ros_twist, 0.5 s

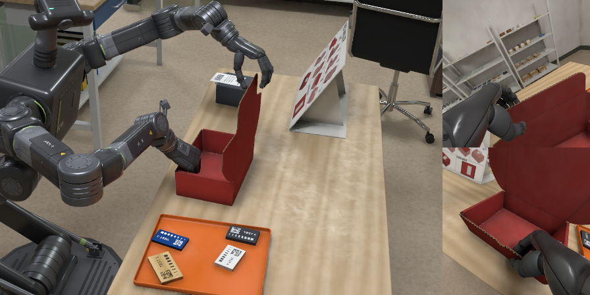R 486 -53 36, -15 37 -92, 99 7 -14, 0, tips 18 43 123, 23 57 126, 3 55 126, -14 52 121, -27 49 109. L 662 32 288, 20 -27 -94, -96 13 -24, 36, tips 15 -21 124, 21 -72 125, 4 -72 125, -13 -73 121, -28 -75 109. Base. Camera 757 -1479 1017, -10 84 -53, 99 14 4

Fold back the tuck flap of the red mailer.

right_twist: {linear: {x: 0.000, y: 0.000, z: 0.000}, angular: {x: 0.00, y: 0.00, z: 0.00}}
right_gripper: {position: 0.000}
right_thumb: {thumb_x: 0.000, thumb_y: 0.000, thumb_z: 0.000}
right_index: {index_x: -0.001, index_y: 0.000, index_z: -0.002}
right_middle: {middle_x: 0.000, middle_y: 0.000, middle_z: 0.000}
right_ring: {ring_x: -0.001, ring_y: -0.002, ring_z: -0.001}
right_little: {little_x: 0.000, little_y: 0.000, little_z: 0.000}
left_twist: {linear: {x: 0.000, y: 0.001, z: -0.008}, angular: {x: 0.00, y: 0.01, z: 0.00}}
left_gripper: {position: 0.037}
left_thumb: {thumb_x: 0.000, thumb_y: 0.000, thumb_z: 0.000}
left_index: {index_x: 0.000, index_y: 0.000, index_z: 0.000}
left_middle: {middle_x: 0.000, middle_y: 0.000, middle_z: 0.000}
left_ring: {ring_x: 0.000, ring_y: 0.000, ring_z: 0.000}
left_little: {little_x: 0.000, little_y: 0.000, little_z: 0.000}
cmd_vel: {linear: {x: 0.000, y: 0.000}, angular: {z: 0.000}}
